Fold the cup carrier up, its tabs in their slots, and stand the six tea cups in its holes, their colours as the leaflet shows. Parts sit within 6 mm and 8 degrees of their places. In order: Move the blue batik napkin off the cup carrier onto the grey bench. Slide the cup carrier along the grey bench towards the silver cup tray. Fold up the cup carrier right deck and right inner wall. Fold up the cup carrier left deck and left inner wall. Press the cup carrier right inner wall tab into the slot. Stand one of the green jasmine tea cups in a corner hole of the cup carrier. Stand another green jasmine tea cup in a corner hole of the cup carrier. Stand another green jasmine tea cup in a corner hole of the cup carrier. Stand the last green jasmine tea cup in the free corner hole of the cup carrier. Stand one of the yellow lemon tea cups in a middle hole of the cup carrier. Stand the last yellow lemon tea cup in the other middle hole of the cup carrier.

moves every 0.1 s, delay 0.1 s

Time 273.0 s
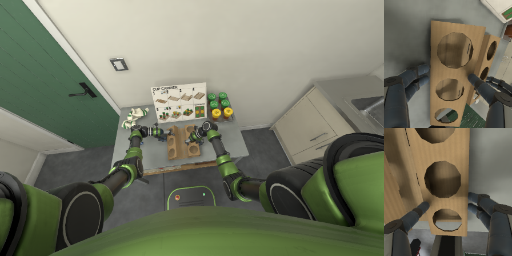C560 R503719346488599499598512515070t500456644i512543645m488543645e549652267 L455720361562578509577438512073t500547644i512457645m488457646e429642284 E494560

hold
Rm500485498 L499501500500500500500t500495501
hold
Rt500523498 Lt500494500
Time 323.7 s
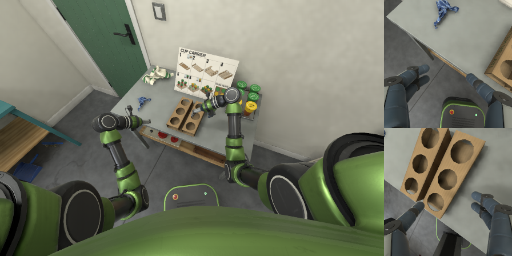C560 R514654365470593521594525521090t500445645i512552647m488552647e551649282 L424656351492587549599500515069t500544644i512457645m488458645e439653252 E494560

hold
Rt500498501i500503500m500503500
Rt500491502i500510501m500510501
Rt500484501i500517500m500517500
Rt500484500i500518499m500518499
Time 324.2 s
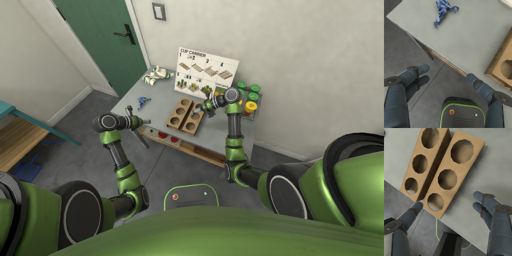C560 R514654365470593521594525521108t500437647i512562648m488562648e551649282 L424657351492587549599500515069t500544644i512457645m488458645e439653252 E494560

Rt500488499
Rt500494499
hold
hold
R501478499t500503499i500496500m500496500
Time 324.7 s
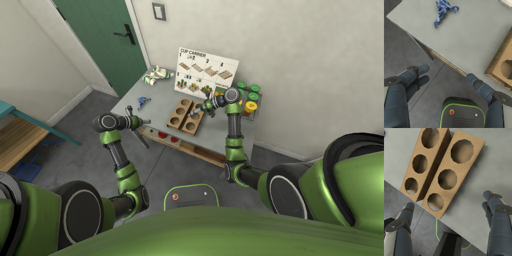C560 R514654365470593520594525521126t500425646i512574646m488574646e551649282 L424657351492587549599500515069t500544644i512457645m488458645e439653252 E494560

R501456499t500512499i500487500m500488500
R502434499t500511500m500488500
R505428499499501500500t500512500i500488500m500489500
R514437499496509500500t500503500i500498500m500498500
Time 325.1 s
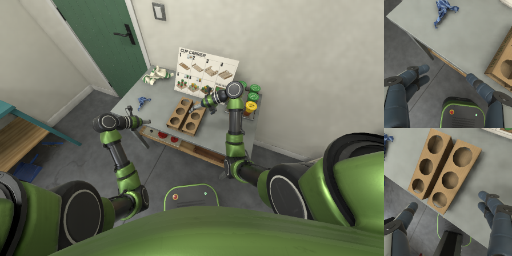C560 R514639365470593521594525521109t500436646i512562647m488562647e551645292 L424657351492587549599500515069t500544644i512457645m488458645e439653252 E494560

R524454500492517499500t500513501i500491501m500491501
R535474501488526499500t500505500i500496500m500495500
R542487503485531499500
R548495510484534500500t500508500i500493500m500493500
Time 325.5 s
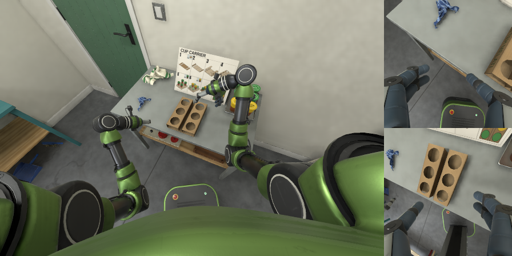C560 R523624365475595517597525498093t500445646i512555647m488555647e554641300 L424657351492587549599500515069t500544644i512457645m488458645e439653252 E494560

R552498519484534499500t500499500i500501500m500501500
R556499532485532499500 L500499500
R559499543486529499500i500503500
R559499553488526499500
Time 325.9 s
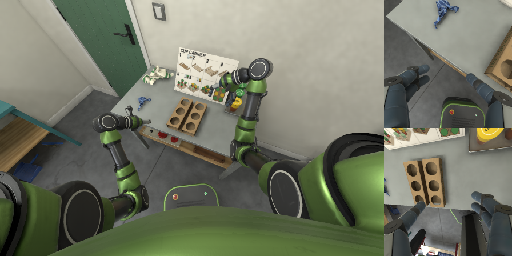C560 R541624373481598507588520456092t500445646i512554647m488554647e561636306 L424656351492587549599500515069t500544644i512457645m488458645e439653253 E494560

R557499558489524499500
R555499561491521498500
R553498562492520498500
R552498563492520498500
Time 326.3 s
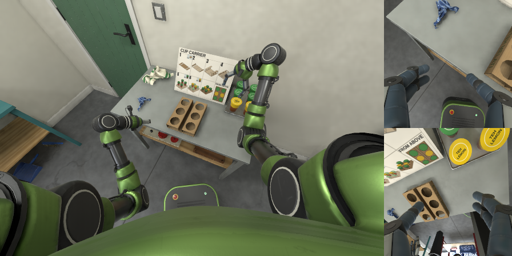C560 R560624393482598498572512432094t500444646i512555647m488555647e569624319 L424656351492587549599500515069t500544644i512457645m488458645e439653252 E494560

R551500563492520499500
R548510559493519499500
R543524552494516498500
R529546536496511498500
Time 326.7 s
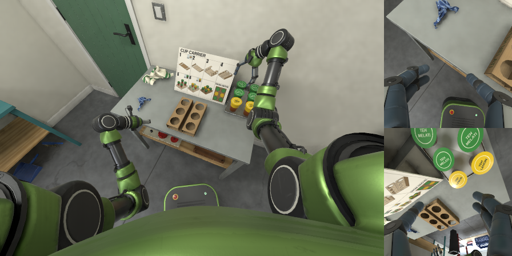C560 R576624412481598492556504417094t500444646i512555647m488555647e575611328 L424656351492587549599500515069t500544644i512457645m488458645e439653252 E494560

R516563519
R505569506
R501563501
R499542500
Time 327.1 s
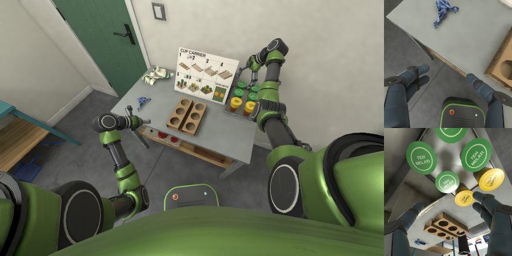C560 R584643421481598489548499412094t500444646i512555647m488555647e577605331 L424656351492587549599500515069t500544644i512457645m488458645e439653252 E494560

R498521499
hold
hold
hold
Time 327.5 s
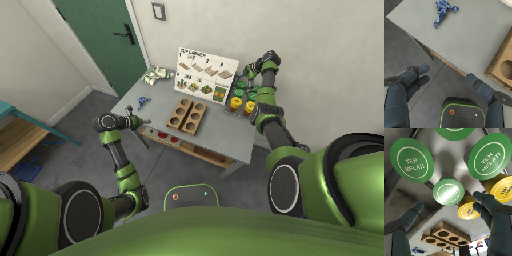C560 R583654422482598490548500412094t500444646i512555647m488555647e577608329 L424656351492587549599500515069t500544644i512457645m488458645e439653252 E494560

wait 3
R499498499
hold
hold
R502511498
R503524498
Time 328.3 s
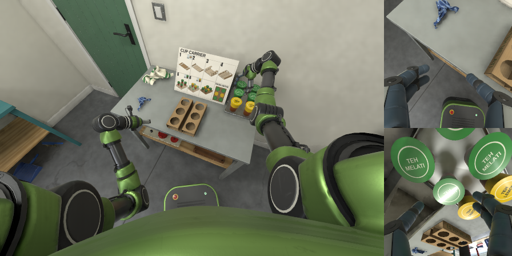C560 R583654422482598490548500412094t500444646i512555647m488555647e577608329 L424656351492587549599500515069t500544644i512457645m488458645e439653252 E494560

R503534498
R501534499
R500524498
hold
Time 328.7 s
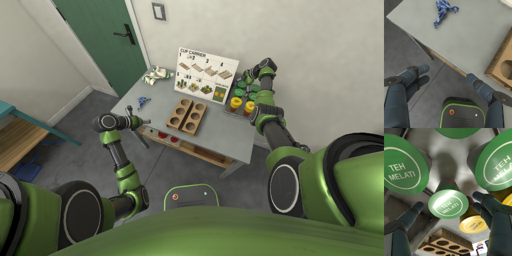C560 R584666421482598490548500412094t500444646i512555647m488555647e577608329 L424656351492587549599500515069t500544644i512457645m488458645e439653252 E494560

hold
hold
hold
Rt500507500i500493500m500493500
Rt500510500i500489500m500489500
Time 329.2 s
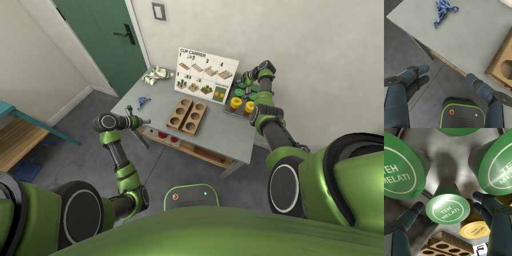C560 R584667421482598490548500412094t500444646i512554647m488555647e577609329 L424656351492587549599500515069t500544644i512457645m488458645e439653252 E494560

Rt500510500i500489500m500489500
Rt500511500i500489500m500489500
Rt500511500i500489500m500489500
Rt500511500i500489500m500489500
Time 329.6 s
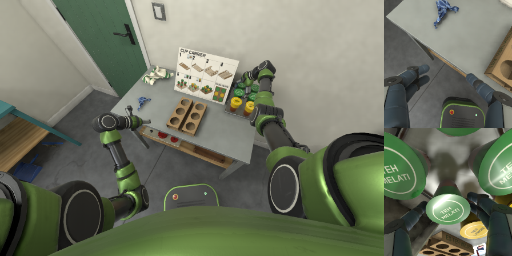C560 R584667421482598490548500412068t500457646i512541647m488542647e577609329 L424656351492587549599500515069t500544644i512457645m488458645e439653252 E494560

R500499499t500502499i500498499m500498499
Rt500506498i500497499m500496499
Rt500513497i500492498m500491498
Rt500516497i500489498m500488498
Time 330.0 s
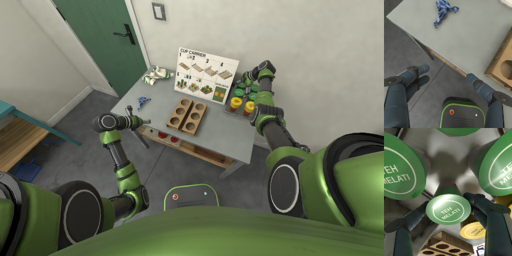C560 R584667421482598490548500412059t500461645i512537646m488538646e577609329 L424656351492587549599500515069t500544644i512457645m488458645e439653252 E494560

R499487499
R499468499t500517497i500486498m500485498
R499447498
R499433498
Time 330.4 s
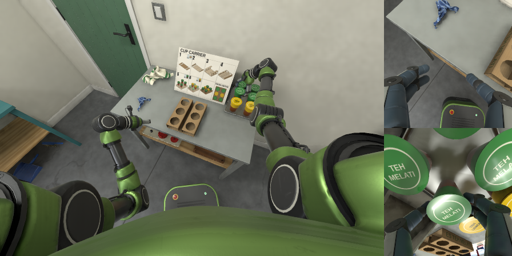C560 R584661421482598490548500412056t500463645i512535646m488538646e577609328 L424656351492587549599500515069t500544644i512457645m488458645e438653252 E494560

R493430496
R483434492500498500500i500490498m500484497
R467448486500495500500
R451468480499493500500i500493499m500483497
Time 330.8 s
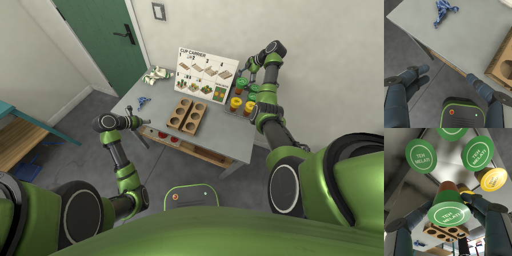C560 R579637419482598491550501413054t500464645i512532646m488538647e575608330 L424656351492587549599500515069t500544644i512457645m488458645e438653252 E494560

R439485476499491500500
R433495474499491501500
R431499474500490501500
R430500475500490501500
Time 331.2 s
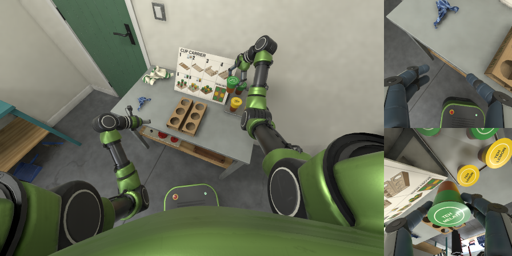C560 R561633412483598489557500418054t500464645i512532646m488538647e568614327 L424656351492587549599500515069t500544644i512457645m488458645e439653252 E494560

R430499478499490500500
R431498481499490500500
R430498485499489500500
R429498489500489501500
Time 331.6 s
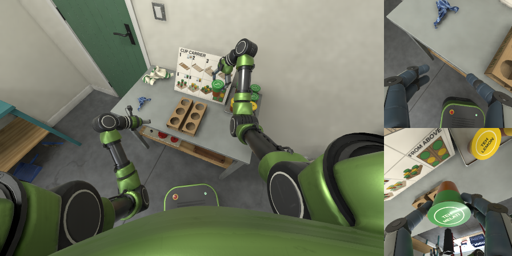C560 R534633405485598486568500427054t500464645i512532646m488538647e554620324 L424656351492587549599500515069t500544644i512457645m488458645e439653252 E494560

R428498494500488501500
R428498500500488501500
R428499505500488500500
R428500508500488500500
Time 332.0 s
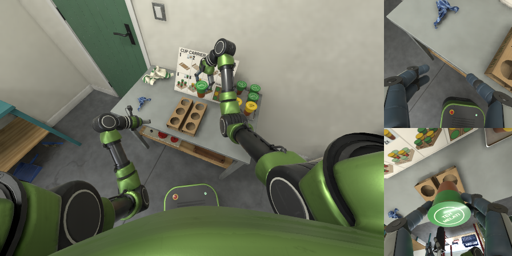C560 R509633404487598484578500437054t500464645i512532646m488538647e542617326 L424656351492587549599500515069t500544644i512457645m488458645e439653252 E494560

R434510509500489500500
R446526508501490501500
R464540505
R482548502501497501500
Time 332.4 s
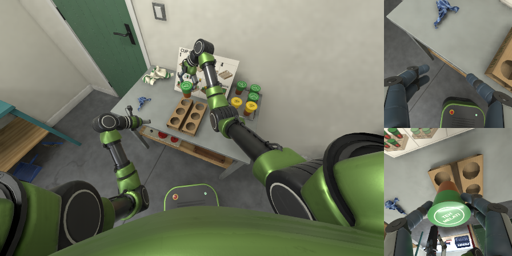C560 R489641407489598482585500447054t500464645i512532646m488538647e533611328 L424657351492587549599500515069t500544644i512457645m488458645e439653252 E494560

R495541500
R501525499
hold
R501501499
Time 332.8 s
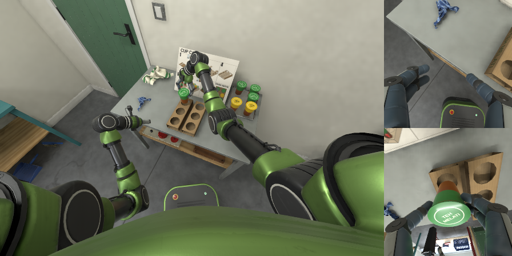C560 R488652408489598482585500448054t500464645i512532646m488538647e532613326 L424656351492587549599500515069t500544644i512457645m488458645e439653252 E494560

R501499499500500500500
hold
hold
R503507502496500502500
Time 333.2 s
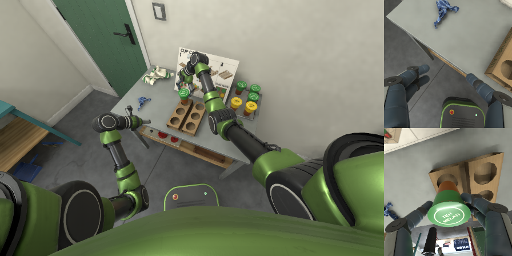C560 R488652408489598482585500448054t500464645i512532646m488538647e532613326 L424657351492587549599500515069t500544644i512457645m488458645e439653252 E494560

R505515504492500504500
R505524504
R503528502
R501526500499500501500
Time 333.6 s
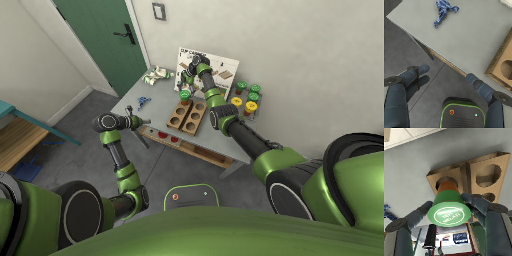C560 R489659409486596475585499448054t500464645i512532646m488538647e533609330 L424657351492587549599500515069t500544644i512457645m488458645e439653252 E494560

R501522499
R501517498
R500513498
R500508498
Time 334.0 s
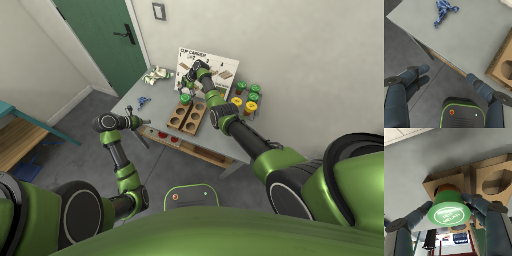C560 R489666409485596475585499448054t500464645i512532646m488538647e534609330 L424656351492587549599500515069t500544644i512457645m488458645e439653252 E494560

hold
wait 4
R502499498
hold
hold
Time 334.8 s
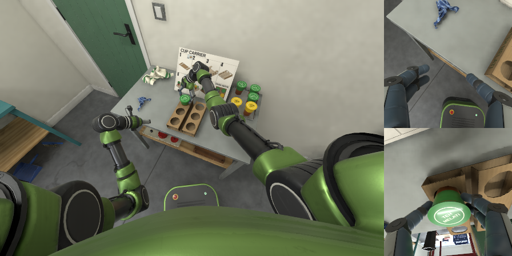C560 R489668409485596475585499448054t500464645i512532646m488538647e533609330 L424657351492587549599500515069t500544644i512457645m488458645e439653252 E494560

hold
R501500499t500512498i500495499m500487498
Rt500504500i500498500m500495500
Rt500499500i500501500m500501500
Rt500498500i500502500m500502500
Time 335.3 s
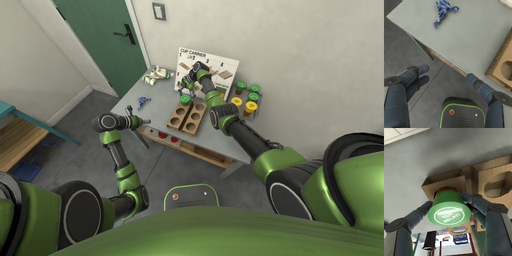C560 R489668409485596475585499448055t500463645i512532646m488539647e534609330 L424656351492587549599500515069t500544644i512457645m488458645e439653252 E494560

Rt500497500i500503500m500503500
Rt500496500i500504500m500504500
Rt500488500i500515500m500511500
Rt500484501i500520501m500515500
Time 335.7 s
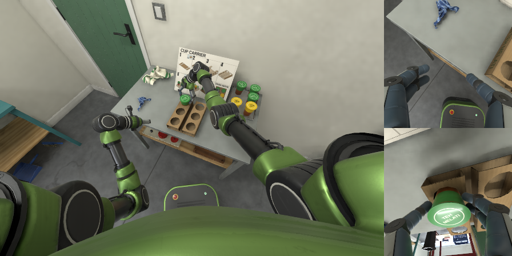C560 R489668409485596475585499448063t500459645i512536646m488542647e534609330 L424657351492587549599500515069t500544644i512457645m488458645e439653252 E494560

Rt500487500m500511499
Rm500506500
hold
hold
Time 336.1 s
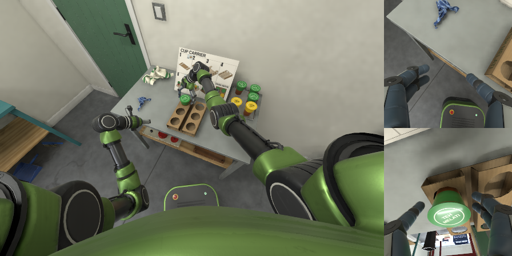C560 R489668409485596475585499448092t500445645i512554647m488555647e534609330 L424656351492587549599500515069t500544644i512457645m488458645e439653252 E494560

R501495498
R500478498
R504459497
R522453495502502499500
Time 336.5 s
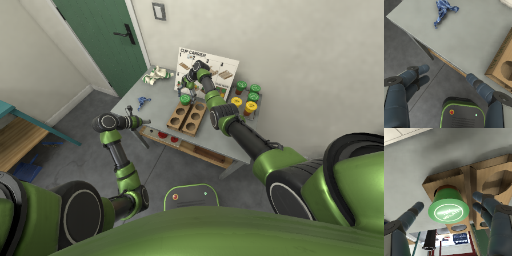C560 R489664409485596475585499448094t500444645i512554647m488556647e534609330 L424657351492587549599500515069t500544644i512457645m488458645e439653252 E494560

R544459492504505498500
R565474489506507497500
R577487488507508496500
R583496487507508496500
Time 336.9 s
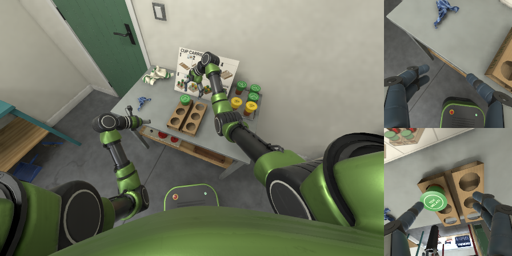C560 R504651407486597482582501443094t500444645i512554647m488555647e539617326 L424657351492587549599500515069t500544644i512457645m488458645e439653252 E494560

R585499487507508496500
R584500486507509496500
R583500487507509495500
R582500487508509495500
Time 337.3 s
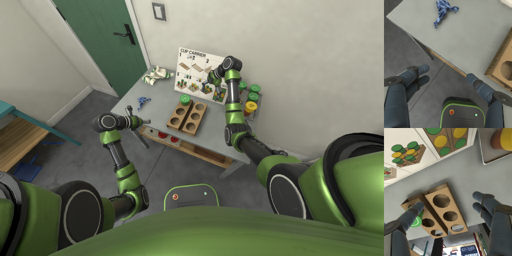C560 R536651403490599493575503434094t500444645i512554647m488555647e554629315 L424656351492587549599500515069t500544644i512457645m488458645e439653252 E494560

R582500488508508495500
R583500490508508495500
R582499495508509495500
R578499507509510495500
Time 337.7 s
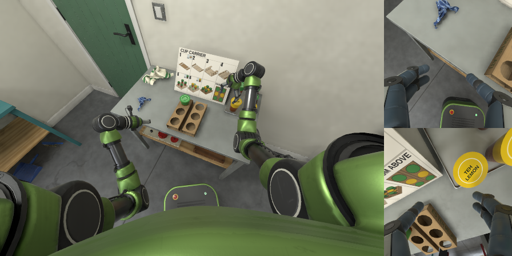C560 R561651400494600502569506428094t500444645i512554647m488555647e562633310 L424656351492587549599500515069t500544644i512457645m488458645e439653252 E494560

R572498522510511495500
R558498542510511494500
R543498559510511494500
R527499573510510495500
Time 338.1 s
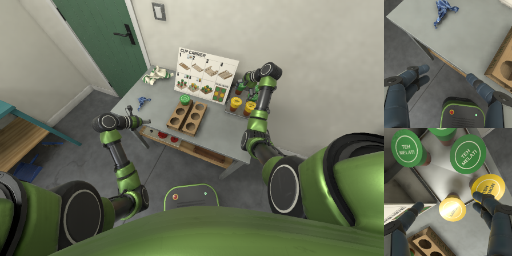C560 R586651413502599515559511420094t500444645i512554647m488556647e572629313 L424656351492587549599500515069t500544644i512457645m488458645e438653253 E494560

R517500578509509495500
R509504571508508496500
R505507557507506496500
R502507535
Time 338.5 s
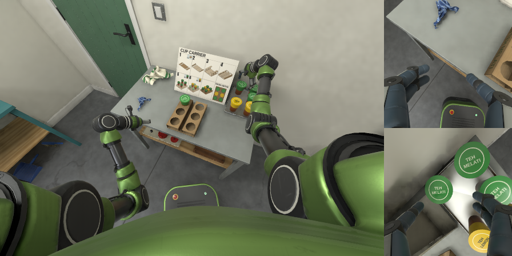C560 R592652435507597522552515416094t500444645i512554647m488555647e574617324 L424657351492587549599500515069t500544644i512457645m488458645e439653252 E494560

hold
hold
hold
hold
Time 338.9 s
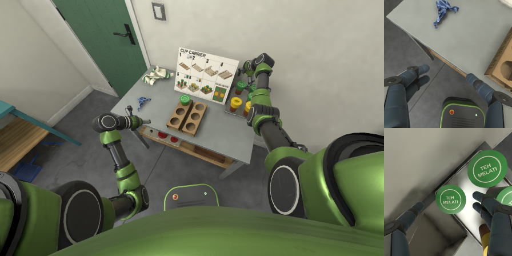C560 R592654442509596525551517415094t500444645i512554647m488555647e574609329 L424656351492587549599500515069t500544644i512457645m488458645e439653252 E494560

hold
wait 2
R498498499
hold
R498498499
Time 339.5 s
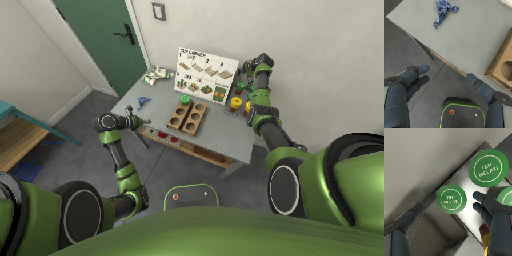C560 R592654442510596525551517415094t500444645i512554647m488555647e573610329 L424656351492587549599500515069t500544644i512457645m488458645e439653252 E494560

hold
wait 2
R499512499
R499525499
R498534498
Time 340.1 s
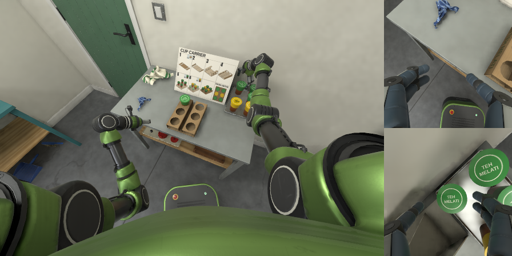C560 R592656442509596525551517415094t500444645i512554647m488555647e573610329 L424656351492587549599500515069t500544644i512457645m488458645e439653252 E494560

R498533498
R499523498
hold
hold
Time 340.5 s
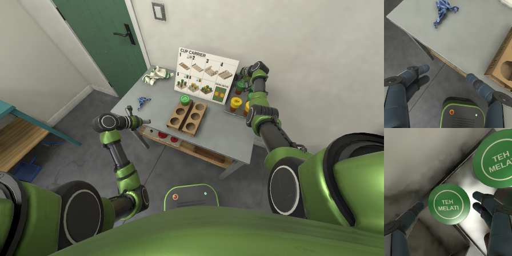C560 R591666442509596525551517415094t500444645i512554647m488555647e573610329 L424656351492587549599500515069t500544644i512457645m488458645e439653252 E494560

hold
Rt500505501i500497500m500497500
Rt500513501i500489500m500489500
Rt500513500
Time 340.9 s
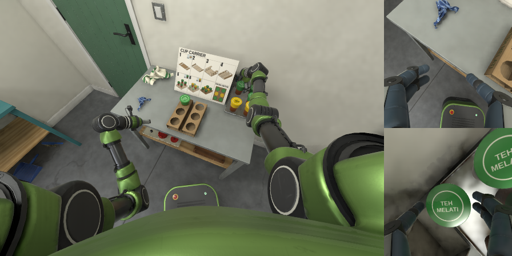C560 R591667442510596525551517415086t500449646i512551647m488552647e573610329 L424656351492587549599500515069t500544644i512457645m488458645e439653252 E494560

Rt500511500i500489500m500489500
Rt500511500i500489500m500489500
Rt500506500i500489500m500488500
Rt500501500i500500499m500500499
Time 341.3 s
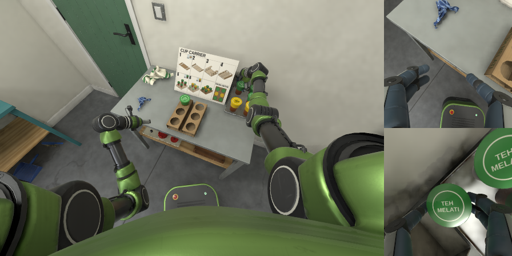C560 R591667442510596525551517415062t500460646i512540647m488539647e573610329 L424656351492587549599500515069t500544644i512457645m488458645e439653252 E494560

Rt500506498i500496499m500498499
Rt500513498i500492499m500494499
Rt500516497i500488499m500489499
R499494499i500487499
R499476499t500515497i500482497m500485498
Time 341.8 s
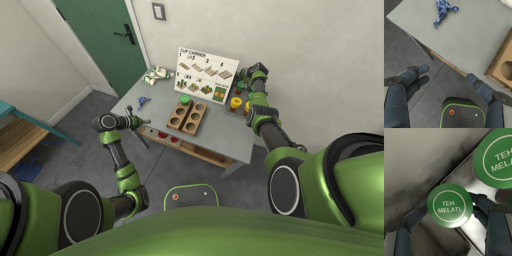C560 R591667442510596525551517415059t500464645i512541647m488540646e573610329 L424656351492587549599500515069t500544644i512457645m488458645e439653252 E494560

R499454499
R499434497m500485498
R497427492
R492436476500498500500
